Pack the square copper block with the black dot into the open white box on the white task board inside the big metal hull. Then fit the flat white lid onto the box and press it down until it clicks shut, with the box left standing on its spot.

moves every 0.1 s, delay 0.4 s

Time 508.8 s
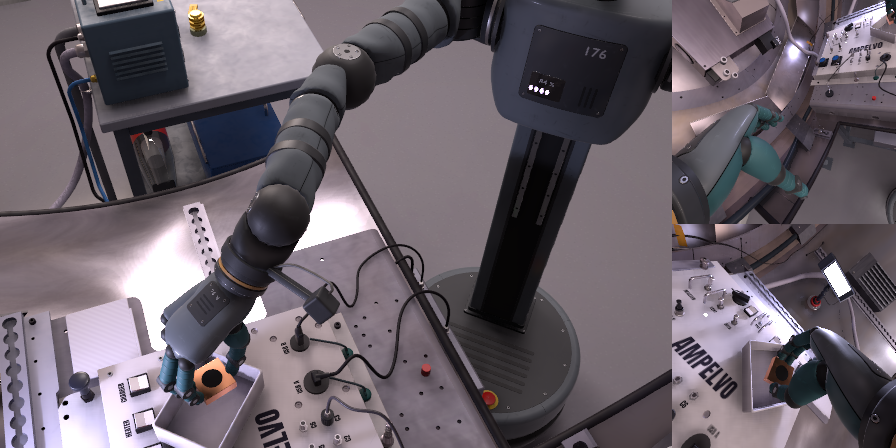C549 R466683347496600497420495440034t515522624i524570625m506570625r490543556l478542551e505639429 L601627370500600500541500591096t515512623i521394624m504394625r487393622l472396602e667616392

hold
hold
R501499503
hold
Rt501521495i499489498m500490497
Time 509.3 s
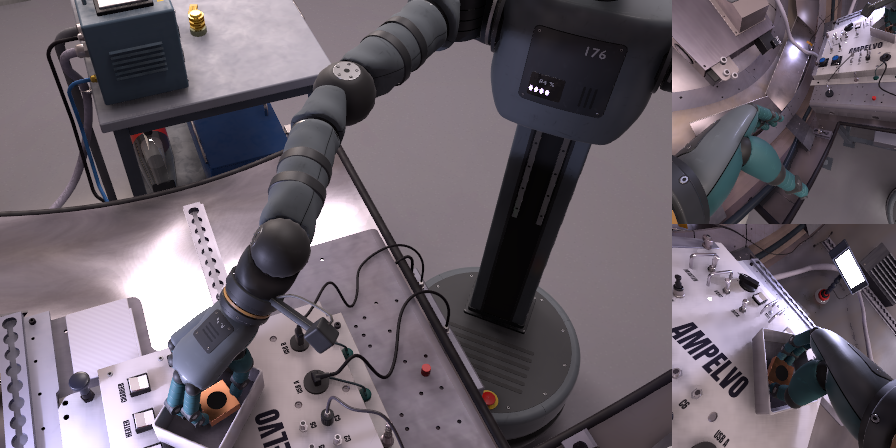C549 R466693346496600497420495440034t515522624i524570625m506570625r490543556l478542551e505643429 L601627370500600501541500591096t515512623i521394624m504394625r487393622l472396602e667616392

Rt499500500i500499500m500499500
Rt500499500i500501500m500501500
Rt500499500i500502500m500502500
Rt501499500i500502500m500502500
Rt500498500i500503500m500502500
R501500503t500494500i500507500m500506500r500498504l500499503
Rt500496500i500505500m500505500
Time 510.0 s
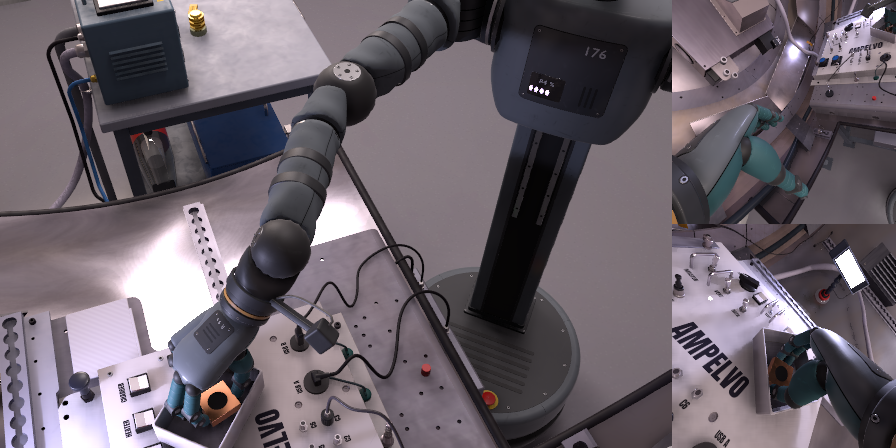C549 R466693346496600497420495440038t515519625i524572626m507572626r490543556l478542551e505643429 L601627370500600500541500591096t515512623i521394624m504394625r487393622l472396602e667616392

Rt500498500r500498507l501498506
Rl500499503
Rt500501500i499500500l500500503
Rr500500502l500500502
Rr500500502
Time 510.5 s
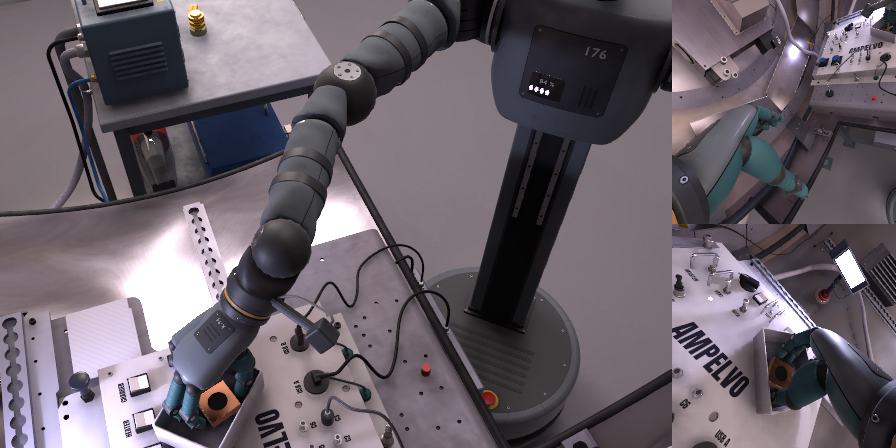C549 R466693346496600497420495440048t515515625i524578626m507578626r490541559l478541553e505643429 L601627370500600500541500591096t515512623i521394624m504394625r487393622l472396602e667616392

Rt500501500r500500502
Rt500502499r500500502l501500501
hold
hold
R503500503t500499500l500499501
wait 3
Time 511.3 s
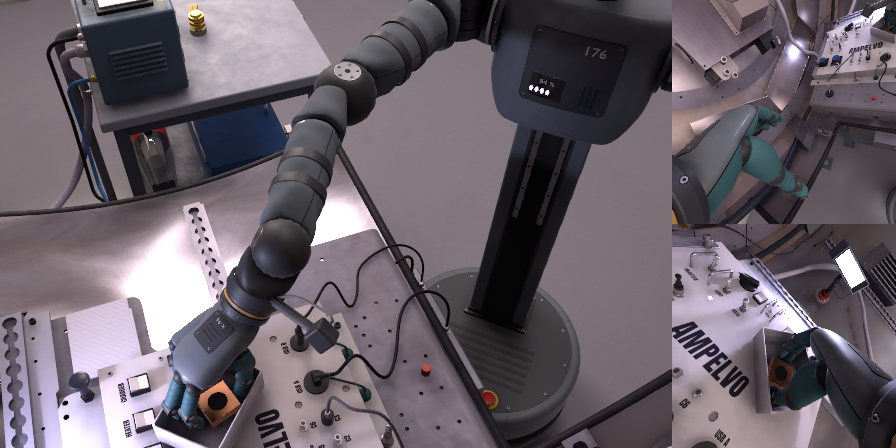C549 R466693346496600497420495440047t515517624i523578626m507578626r490541566l479540559e505643429 L601627370500600501541500591096t515512623i521394624m504394625r487393622l472396602e667616392

R501485503t499492501i500505500m499505500
R501470503t499485501i500511500m499511500
R500466503498499500500t500483500i500515500m500515500
R498473505497500500500t500483500i500517500m500517500
R485480515494503498500t500486498i500516499m500516499
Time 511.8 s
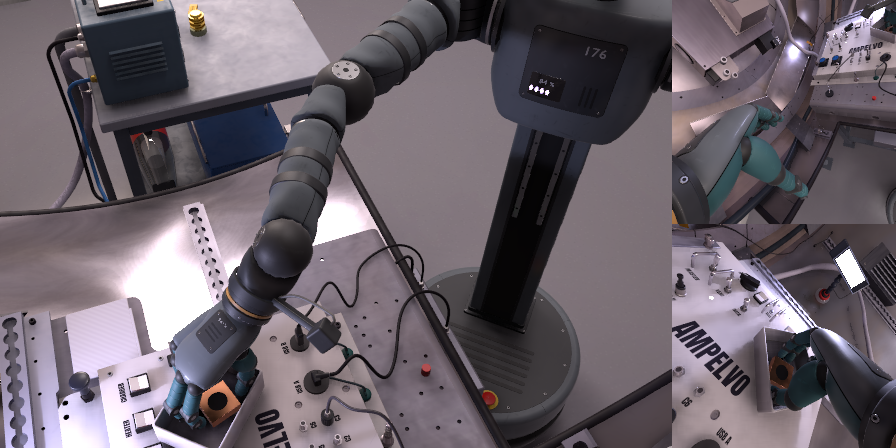C549 R467692347496600497420495440047t515516624i523578626m507579626r490541566l478539560e504642430 L601627370500600500541500591096t515512623i521394624m504394625r487393622l472396602e667616392

R471486525490505495500t500491499
R462493531489506494500
R459498533489507493500
R459500533488507493500
R460501532488507493500
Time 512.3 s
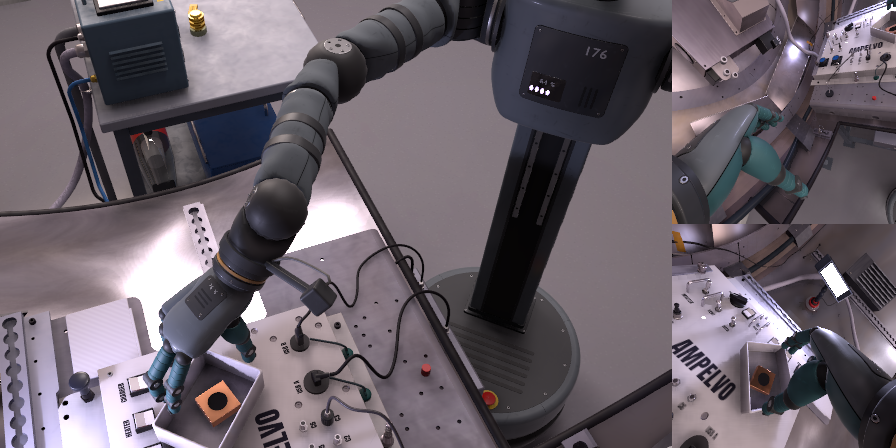C549 R464679349496600492420493441091t515493625i524600626m506599626r490541566l478539560e500636434 L601627370500600501541500591096t515512623i521394624m504394625r487393622l472396602e667616392

R460501532489507493500
R460502532489507493500
R463510530490507494500
R467518526491506495500
R480525517494504496500
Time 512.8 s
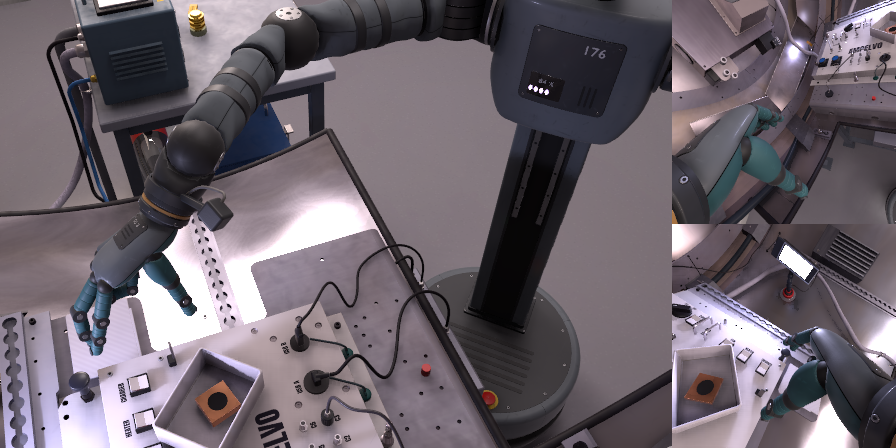C549 R442677365506595470412491454096t515490624i523605625m506604625r490541566l478539560e486639454 L600627370500600500541500591096t515512623i521394624m504394625r487393622l472396602e667616392

R492528509497502498500
R499523503
R501515501
R502507500
R502502501
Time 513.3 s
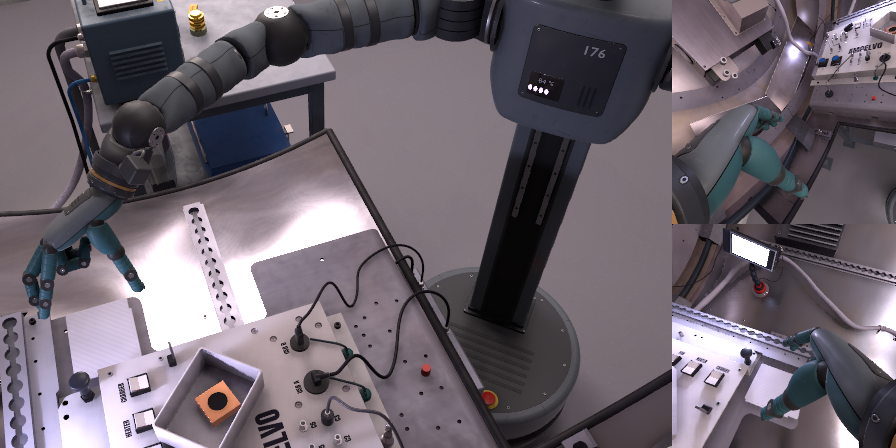C549 R423686378513587453406495465096t515490623i523604625m506604625r490541566l478539560e482647463 L600627370500600500541500591096t515512623i521394624m504394625r487393622l472396602e667616392

hold
hold
hold
hold
hold
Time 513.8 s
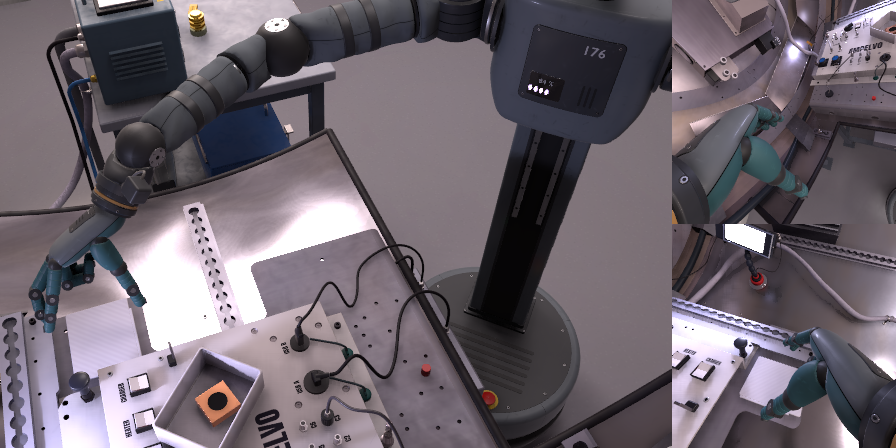C549 R423692378513587453406495466096t515490623i523604625m506604625r490541566l478539560e483649462 L600627370500600500541500591096t515512623i521394624m504394625r487393622l472396602e667616392

R503498500
hold
R503498500
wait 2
R501509501
R500520501
R500524500500499501500
R500523500
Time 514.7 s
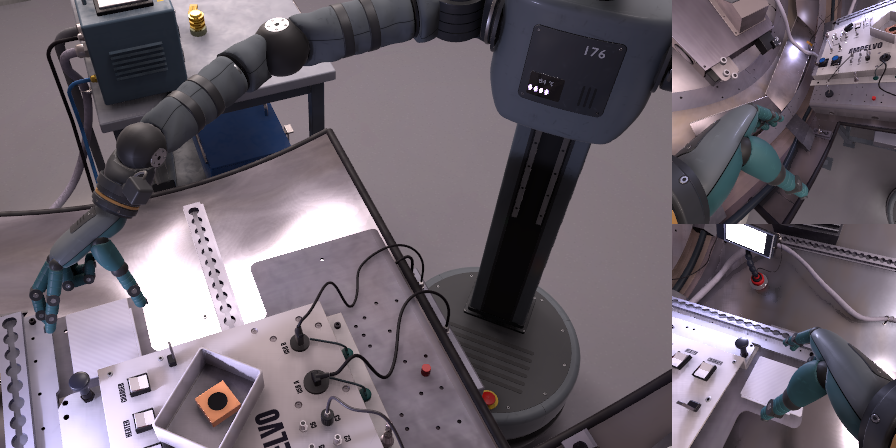C549 R423692378513587453406495466096t515490623i523604625m506604625r490541566l478539560e483649462 L600627370500600500541500591096t515512623i521394624m504394625r487393622l472396602e667616392

R501517501
R502510502
hold
R502500501
hold
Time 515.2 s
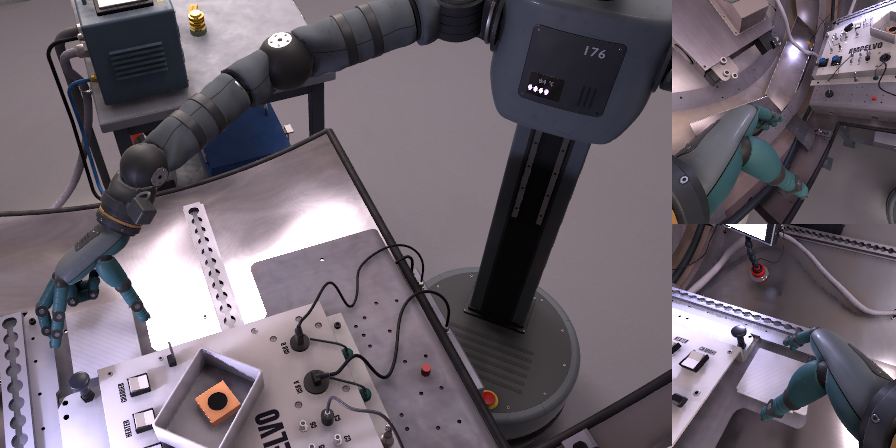C549 R422702378513587453407494465096t515489623i523604625m506604625r490541566l478539560e484653459 L600627370500600500541500591096t515512623i521394624m504394625r487393622l472396602e667616392

hold
Rt500506501i500497501m500496501
Rt500508501i500492501m500491501
Ri500488500m500488500
Rt500505500m500495500
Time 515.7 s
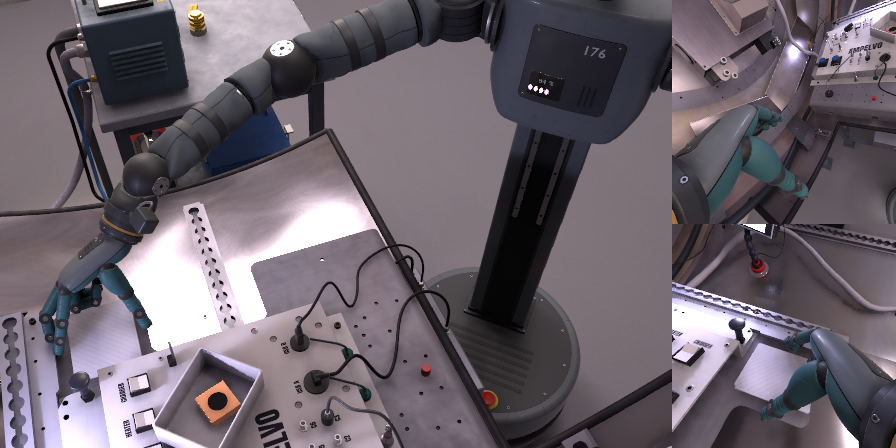C549 R422705378512587453407494465096t515489623i523604625m506604625r490541566l478539560e485655458 L600627370500600500541500591096t515512623i521394624m504394625r487393622l472396602e667616392

Rt500501500i500498499m500495500
Rt500504501i500502500m500499500
Rt500505501r500500498l501500499
Rt500506501i500499500m499497500r500500497l501501498
hold
